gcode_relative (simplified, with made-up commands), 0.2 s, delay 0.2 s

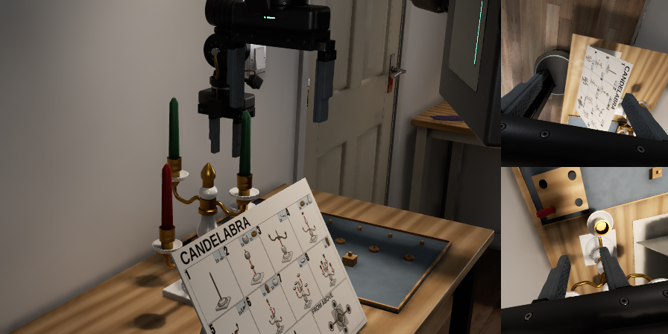R 535 -281 1076, -1 0 -100, -89 46 1, 42. L 419 294 1308, 0 0 -100, 87 -50 0, 110. Camera 399 1166 1507, 5 -95 -31, -100 -7 3

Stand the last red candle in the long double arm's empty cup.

T1 G91 G1 X15.8 Y-30.9 Z-32.2
